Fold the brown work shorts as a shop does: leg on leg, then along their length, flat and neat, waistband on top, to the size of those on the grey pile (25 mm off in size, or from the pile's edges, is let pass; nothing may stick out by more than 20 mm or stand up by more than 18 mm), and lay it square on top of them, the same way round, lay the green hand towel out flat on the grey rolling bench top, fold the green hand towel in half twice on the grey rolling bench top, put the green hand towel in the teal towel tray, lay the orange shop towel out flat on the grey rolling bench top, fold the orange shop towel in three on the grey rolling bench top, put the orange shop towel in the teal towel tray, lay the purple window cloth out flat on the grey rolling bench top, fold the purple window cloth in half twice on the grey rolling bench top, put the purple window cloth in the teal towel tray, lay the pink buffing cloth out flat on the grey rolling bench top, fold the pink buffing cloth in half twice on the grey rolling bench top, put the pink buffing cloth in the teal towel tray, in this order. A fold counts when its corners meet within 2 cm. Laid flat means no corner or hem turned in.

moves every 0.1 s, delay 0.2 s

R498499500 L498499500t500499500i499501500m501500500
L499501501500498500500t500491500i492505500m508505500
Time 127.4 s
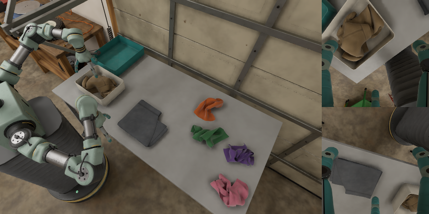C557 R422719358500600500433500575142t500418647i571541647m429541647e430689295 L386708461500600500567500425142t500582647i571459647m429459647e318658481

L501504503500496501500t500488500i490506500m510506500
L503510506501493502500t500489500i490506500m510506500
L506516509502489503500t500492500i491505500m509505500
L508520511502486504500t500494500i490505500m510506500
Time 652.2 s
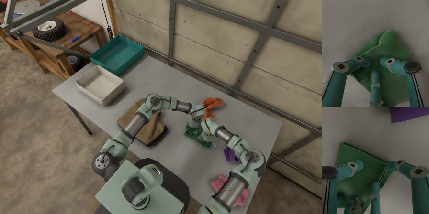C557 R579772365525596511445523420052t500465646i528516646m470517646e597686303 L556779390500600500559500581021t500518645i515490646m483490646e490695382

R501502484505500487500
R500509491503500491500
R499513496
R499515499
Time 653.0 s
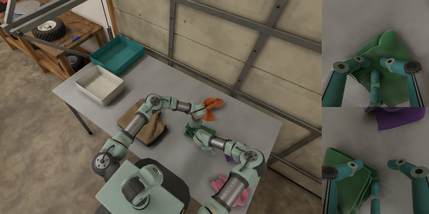C557 R581778359540590517450537422054t500465647i530517647m470517646e596688304 L556779390500600500559500581021t500518645i515490646m483490646e490695382

Rm500500501
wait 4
R500500499m499500500
hold
Rm498501500
R500499499
hold
hold
R501499500m499502501
R502498500
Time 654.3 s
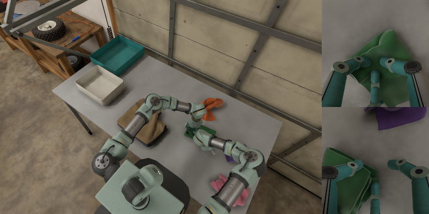C557 R581779359540590517450537422053t500465647i530517647m470517646e596688304 L556779390500600500559500581021t500518645i515490646m483490646e490695382

R504498500
R504498501
R505498501
R504498502
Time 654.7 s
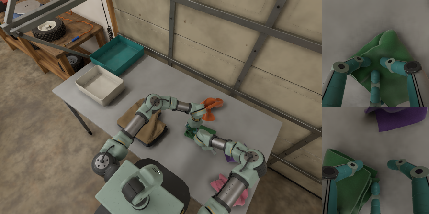C557 R582778359540590517450537422054t500465647i530517647m469518647e596688304 L556779390500600500559500581021t500518645i515490646m483490646e490695382

R504498502
R503498502
R502498500
Rm500499500
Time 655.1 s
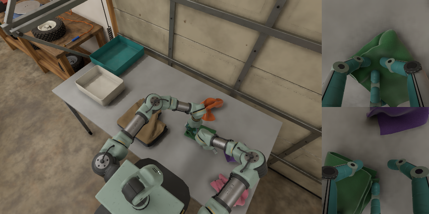C557 R583778360540590517450537422054t500465647i530517647m469518647e597688303 L556779390500600500559500581021t500518645i515490646m483490646e490695382

Rm501499500
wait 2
R500496500t500508500i495497500m505497500
R501492500t500511500
R501487500t500505500i495497500m505497500
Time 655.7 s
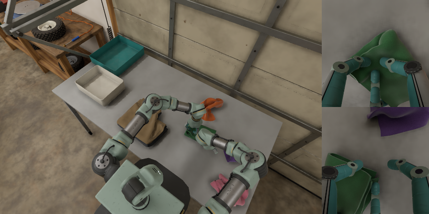C557 R584778360540590517450537422052t500467647i529517647m470517647e597687303 L556779390500600500559500581021t500518645i515490646m483490646e490695382

R500484499t500504500i495497500m506497500
R500482501498500505500i498499499m503498499
R500483503496501510500t500506498i494497497m506496497
R499485508494501514500t500501500i498499499m503498499
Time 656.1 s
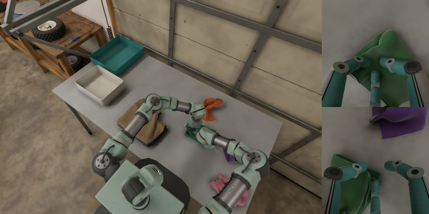C557 R584773361539591517449536422037t500475647i523513647m477514647e597684302 L556779390500600500559500581021t500518645i515490646m483490646e490695382

R496488512494500516500t500503499i494497499m506497499
R494490516494500516500t500499501i501501501m499501501
R493492518495500514500t500504499i497498499m503498499
R493494518495500512500t500498501i502501501m498501501
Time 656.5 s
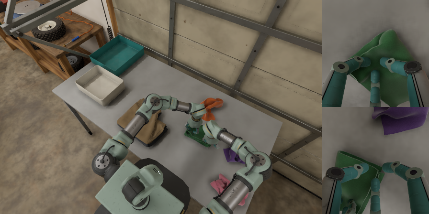C557 R583769364524597510444522420029t500477646i519511645m481511646e599684300 L556779390500600500559500581021t500518645i515490646m483490646e490695382

R494496517496500510500
R495497514497500508500
R496498509498500505500
R497499505
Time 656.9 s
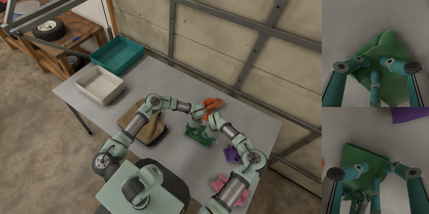C557 R581767370509600504442508419031t500476647i520512646m480512646e597687303 L556779390500600500559500581021t500518645i515490646m483490646e490695382

R498499502500500501500
hold
R500498499
hold
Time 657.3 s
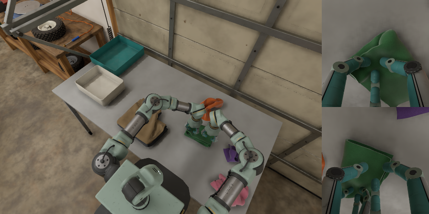C557 R580767372505600502441505419032t500476647i521512646m480512646e595688305 L556779390500600500559500581021t500518645i515490646m483490646e490695382

hold
hold
R500500500
R500502501
R501504502500500501500
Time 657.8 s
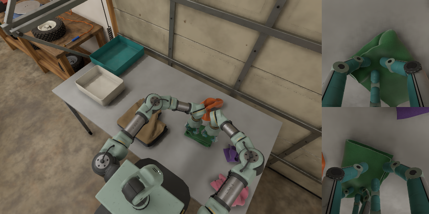C557 R580767372505600503441505419032t500476647i521512646m480512646e595688305 L556779390500600500559500581021t500518645i515490646m483490646e490695382

R501505503
R501506503499499502500
R499508503
R499508502499500502500
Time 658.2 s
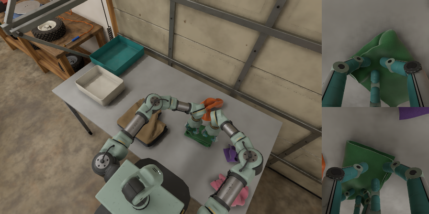C557 R581769373504600502441504419032t500476647i521512646m480512646e594690306 L556779390500600500559500581021t500518645i515490646m483490646e490695382

R500508502499500502500
R500508501499500502500
R500509500499500502500
R498509498
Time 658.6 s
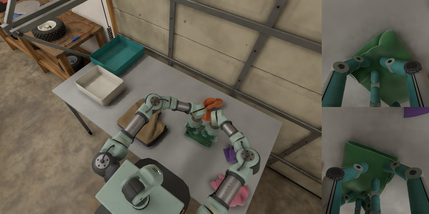C557 R581773374501600501442501419032t500476647i521512646m480512646e593693308 L556779390500600500559500581021t500518645i515490646m483490646e490695382

R497508496
R496507495
R496505494
R496503495
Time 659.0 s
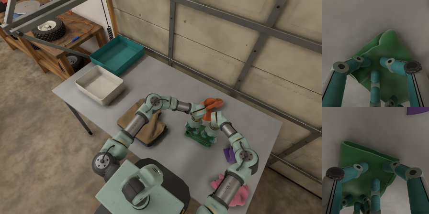C557 R580776374500600500442500419032t500476647i521512646m480512646e593695307 L556779390500600500559500581021t500518645i515490646m483490646e489695382

R496502495
hold
hold
hold
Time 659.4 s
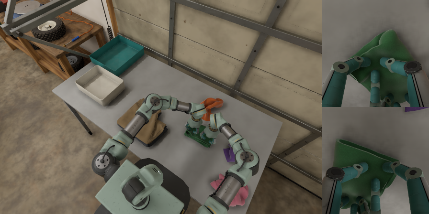C557 R579778372500600500441500419032t500476647i521512646m480512646e594696307 L556779390500600500559500581021t500518645i515490646m483490646e489695382

Rm499501500
hold
R499500499
hold
R499501499
R499501499 L499500499500501500500
R498501498500501500500m499501501
R497500497500503500500 L499500499500503500500
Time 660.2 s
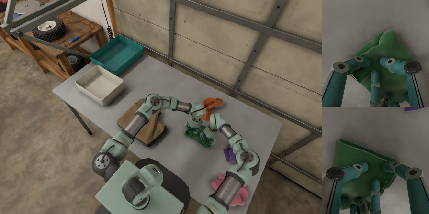C557 R579778372500600500441500419032t500476647i521512646m479512646e594696307 L556779390500600500559500581021t500518645i515490646m483490646e489695382

R497499496500504500500 L500500498500503500500
R496500496500505500500 L500500498501504500500
R496500495500505500500 L500500498501505500500
R496500495500505500500t500500499 L499500499500505500500
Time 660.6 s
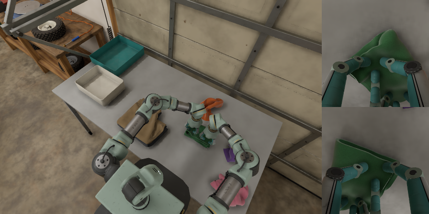C557 R578778372500600500439500421032t500476647i521512646m479512647e594696306 L556779390500600499561500579021t500519645i515490646m483490646e489695382

R497500495500504500500 L499500499500504500500
R497500496500503500500 L499500499500503500500
R497500497500502500500 L500500498500503500500
Ri501500501
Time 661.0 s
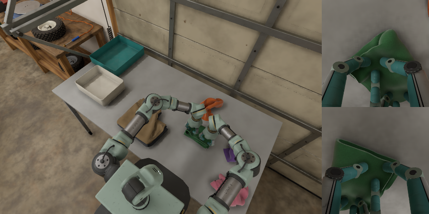C557 R577778370500600500434500425032t500476646i521512646m479512647e595696306 L556779390500600500566500575022t500519646i515490646m483491646e490695382

R499499498500501500500t500501500i498499499m503499499
Rt500505499i493496498m508496497
Rt500508497i489494495m512494495
hold
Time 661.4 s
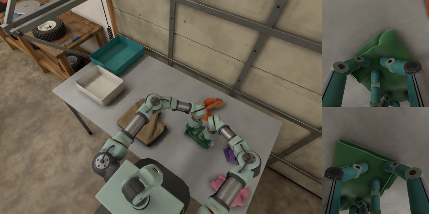C557 R577778370500600500433500426031t500476646i520511646m480511646e595696305 L556779390500600500568500574022t500519646i515490646m483491646e490695382

Rt500503499i496498498m505497498
Rt500499501i501501501m499500501
Rt500498502i503502503m496502503
Ri504502503
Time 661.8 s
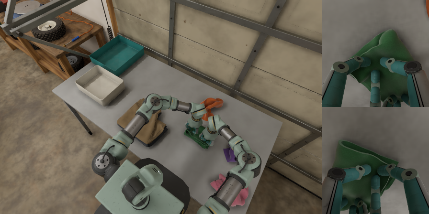C557 R577779370500600500433500426016t500481645i513508644m488507644e596696305 L556779390500600500568500574022t500519646i516490646m483491646e490695382

Rm497502502
Rt500499501
hold
Rm498501501
R499500499
R499501499
Ri502501501m498501501
R499501499
hold
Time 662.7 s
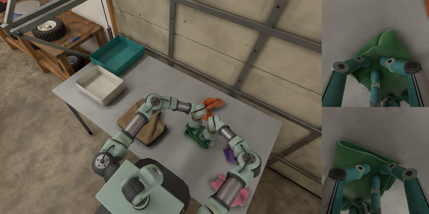C557 R577779370500600500433500426019t500480646i515509645m487508645e595696305 L556779390500600500568500574022t500519646i516491646m483491646e490695382

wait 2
B498500500
B491500500
L499500498 B480500500
B468500500
B457500500
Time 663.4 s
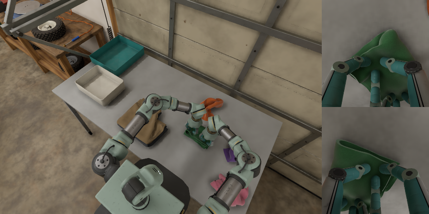C557 R576779369500600500433500426019t500480646i515509645m487507645e593696302 L555779389500600499568501574021t500519646i516491646m484491646e488694379

B448500501
B440500501
B434500501
B431500500
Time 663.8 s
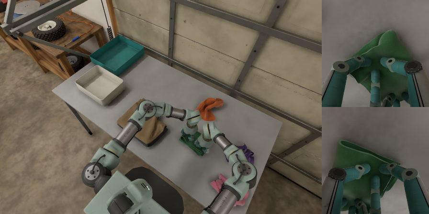C557 R565779353500600501433500426019t500480646i515509645m487507645e582696286 L544779374500600500568500574022t500520646i516492646m484491646e475694363

B430499500
R499500499 B430499500
B432500501
B436500501
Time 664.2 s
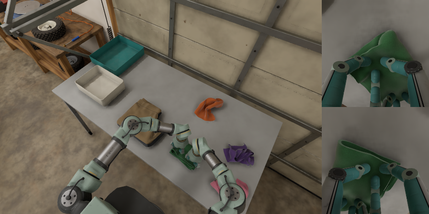C557 R548779330500600500433500426019t500480646i515509645m487507645e565696263 L527779351500600500568500574022t500520646i516492646m484491646e459695340

B443500501
B451500500
B461500500
B472500500
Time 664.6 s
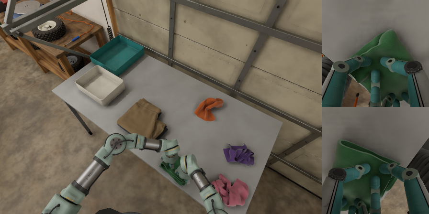C557 R533779309500600501433501426019t500480646i515509646m487507645e551697244 L512779330500600500567500574022t500520646i516492646m484491646e445695320

B483500500
hold
Rm498501501
hold
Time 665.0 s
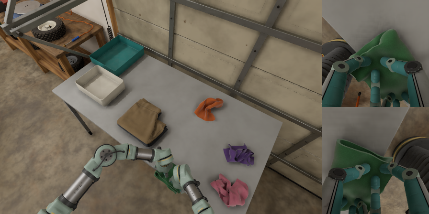C557 R527779301500600501433500426020t500480646i516509646m487508645e546697238 L506779321500600500567500574022t500520646i516492646m484491646e441695313

hold
hold
hold
hold
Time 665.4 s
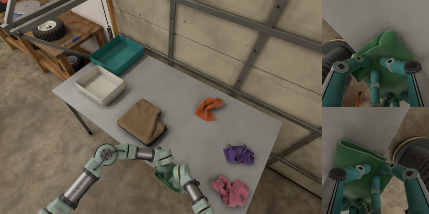C557 R527779301500600500433500426020t500481646i516509646m487508645e546697237 L507779322500600499567501574021t500519645i516491646m484490646e441695313

hold
R499499499 L499499499
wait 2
R500496500 L499496499
R500492500 L499492499
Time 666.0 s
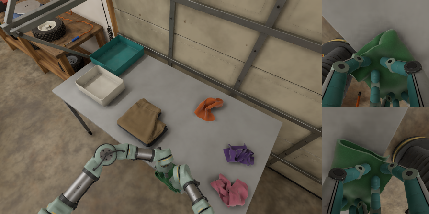C557 R527779301500600500433500426020t500480646i516509646m486508645e546697237 L507779321500600500567500574021t500519646i516491646m484491646e441695313

R499487499 L499487499
R498483498 L499483499
R497481498503497498500 L498480498503499497500
R496481497506494495500t500496501i505503501m494504501 L496481495506499495500t500504501i504497501m495498501
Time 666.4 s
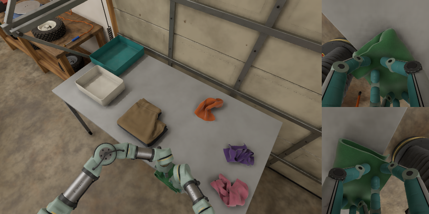C557 R527776301500600500433500426021t500480646i516509646m485508646e547694237 L507776322500600500567500574022t500520646i516491646m484490646e440692314

R494482495509492493500 L492483491509498492500t500505501
R492484493510491492500 L489486487510498492500i504498500
R491487492510492493500 L487489484509498492500m498499500
R491491493508493494500 L487492483508498493500
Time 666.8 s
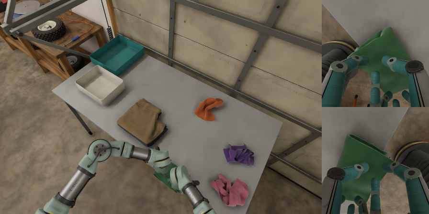C557 R526769300507599510440512421031t500476647i521512647m480512647e549688233 L505770319508599509565488575031t500524647i520488647m480489647e434686316

R492494494506494495500 L489495487506498494500
R493497495504496496500 L492497490504499496500
R495498497 L495498495
hold
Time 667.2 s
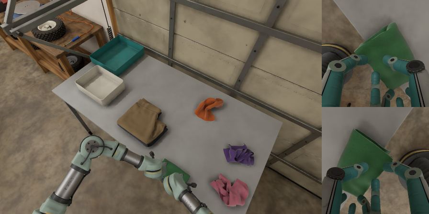C557 R523767299512597519448523418032t500476647i521512647m479512647e551686231 L501768315515597518562477575033t500524647i521488646m479488647e429682318

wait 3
R499498499
Re500503500 L499498499e501502499
Re500504499 Le501504499
Re500506499 Le500505499
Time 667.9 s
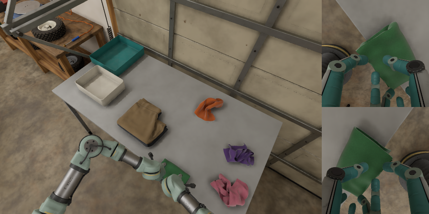C557 R523767298513597520448524418032t500476647i521512647m479512647e551685231 L501768314515597518562476574033t500524647i521488646m479488647e428682318

R500497499e500506498 Le499507499
Re499507498 L500497499e499507498
Re499508498 Le498509498
Re499508498 Le498509498
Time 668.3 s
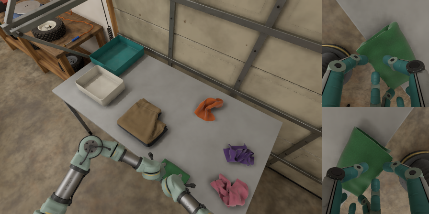C557 R523767298513597520448524418032t500476647i521512647m479512647e551687230 L501768314515597518562476574033t500525647i521488646m479488647e428683317

R499498499e499509498 Le498509498
Re498509498 Le498510497
Re498511497 Le498511497
Re498511497 Le497511497
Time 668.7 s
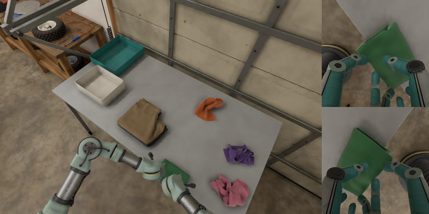C557 R523767298513597520448524418032t500476647i521512647m479512647e551690229 L501767314516597518562476574033t500525647i521488646m479488647e427686317

Re498511497 Le498511497
Re497510498 Le498511497
Re497510498 Le498511496
Re497511498 Le498512496
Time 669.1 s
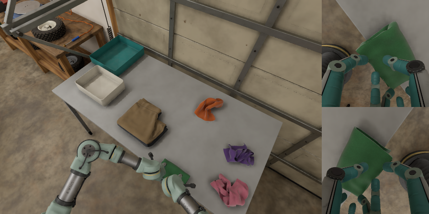C557 R523767298513597520448524418032t500476647i521512647m479512647e550693227 L501767314515597518562476574033t500525647i521488646m479488647e425689315

R499499499e497512497 Le498512496
Re497512497 L499499499e498513496
Re496512497 Le499513495
Re496511498 Le499512496
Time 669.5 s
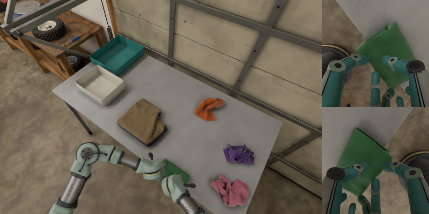C557 R523767298513597520448524418032t500476647i521512647m479512647e549696226 L501767314516597518562476574033t500525647i521488646m479488647e424693314

Re497509499 Le500509497
R499499499500499500500e498507500 Le501507498
L499500500
hold
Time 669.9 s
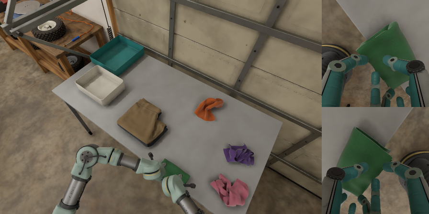C557 R523767298513597520448524418032t500476647i521512647m479512647e548699225 L501767314515597518562476574033t500525647i521488646m479488647e423696313

hold
hold
hold
L500499499
hold
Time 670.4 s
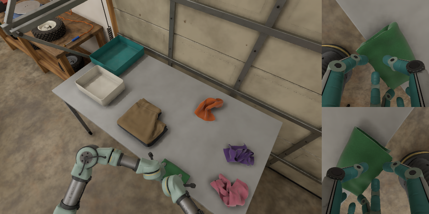C557 R523767298513597520449524417032t500476647i521512647m479512647e548699225 L501768314515597518562476574033t500525647i521488646m479488647e423696313

Lt500502500i499500500m501500500
Lt500505500i497501501m503501501
Lt500508502
Lt500508502i498502501
Lt500508501i497502500m503502500
Lt500509501i497502499m504502499
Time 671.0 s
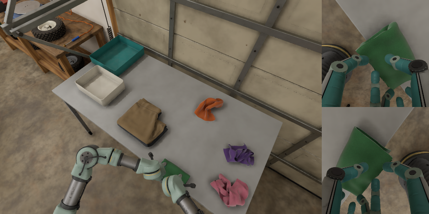C557 R523767298513597520449524417032t500476647i521512647m479512647e548699225 L501767314515597518562476574034t500532648i518489647m481489648e423696312

Lt500509501i496502499m504502499
L499499499t500509500i496502499m504502499
Lt500509501
Lt500509500
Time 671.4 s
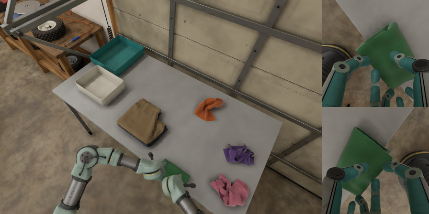C557 R523767298513597520449524417032t500476647i521512647m479512647e548699225 L501768314515597518562476574035t500543649i515491647m485491647e423696312

Lt500509500
Lt500509499
Lt500509499
Lt500509499
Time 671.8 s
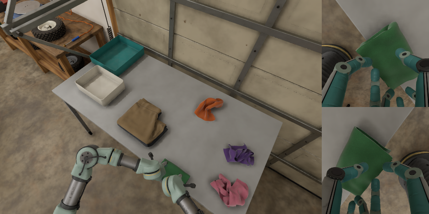C557 R523767298513597520449524417032t500476647i521512647m479512647e548699225 L501768314515597518562476574039t500552649i513492646m487492646e423696312

Lt500509499
Lt500509498
Lt500509498
L500499498t500507498
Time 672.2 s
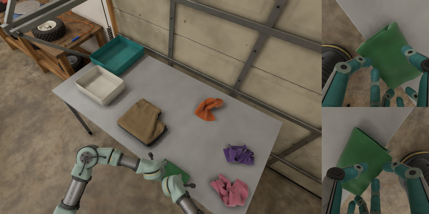C557 R523767298513597520449524417032t500476647i521512647m479512647e548699225 L501768314515597518562476574048t500565648i513492646m487492646e423696312

hold
Lt500503500
hold
hold
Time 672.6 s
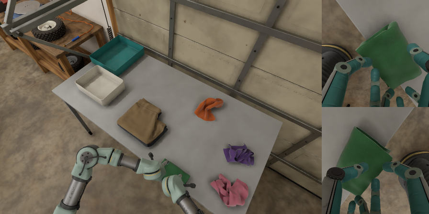C557 R523767298513597520449524417032t500476647i521512647m479512647e548699225 L501768314515597518562476574053t500573647i513492646m487492646e423696312

Lt500502500
Rt500497499i497499500m502498500 Lt500503499
Rt500492502
Rt500492502i498498501m502498501 Lt500502500
Rt500492502i498498501m503499501
Rt500491501i497498500m503499500 Lt500501500
Rt500491501i496498499m504498499 Lt500502500
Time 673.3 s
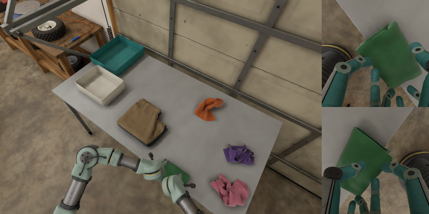C557 R523767298513597520449524417034t500469649i519511647m481511647e548699225 L501768314515597518562476574055t500576646i513492646m487492646e423696312

Rt500491501i496498499m504498499
Rt500491500i497498499 Lt500502499
Rt500491501m502499500 Lt500503499
Rt500491500m501499500
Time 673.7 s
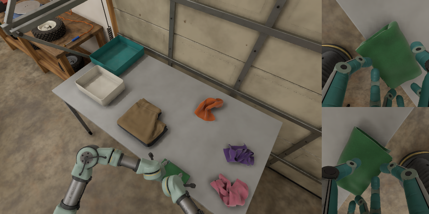C557 R523767298513597520449524417035t500459650i516509647m484509647e548699225 L501768314515597518562476574056t500578646i513492646m487492646e423696312

Rt500491500 Lt500501500
Rt500491500 Lt500501500
Rt500491499 Lt500501500
Rt500491499
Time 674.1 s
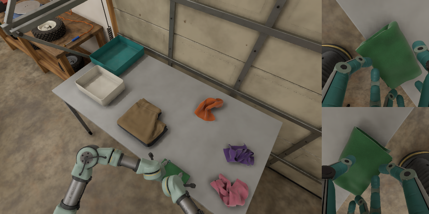C557 R523767298513597520449524417041t500447650i514508647m486508647e548699225 L501768314515597518562476574058t500580645i513492646m487492646e423696312

R499499499t500491499 L498499499t500502500
R497500496502500499500t500491498 L496500496502500498500
R494502493505499497500t500491498 L493501492504501496500t500502499
R490503488508498495500t500491498 L489502487507502494500t500503499
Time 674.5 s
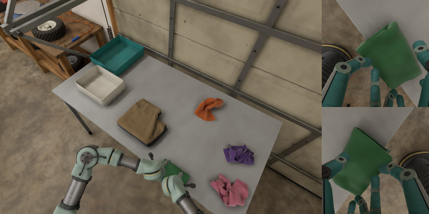C557 R523767298513597520449524418048t500436649i514508647m486508647e548700225 L501768314515597518562476574059t500582645i513492646m487492646e423696313

R487506485510498494500 L487505485509503493500
R487509484512497493500t500495499 L486509485510503491500t500501500
R488514486513497493500t500496499 L487513486511503490500t500502500
R490519489512497493500t500496499 L490518489510503490500
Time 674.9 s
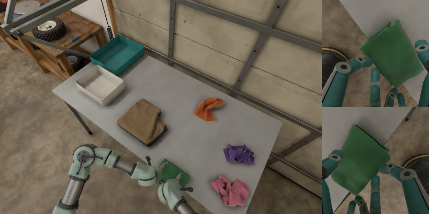C557 R520769295518594530452535420055t500426647i514508647m486508647e551699221 L497769310523594527562465570062t500586644i513492646m487492646e418695314

R493524492511497494500 L493522491509503491500t500503499
R496526495510498494500t500497500 L495525494508502492500t500504498
R497527496509498495500 L496525495507502493500t500504498
R497525496508499496500t500497500 L497524496506502494500
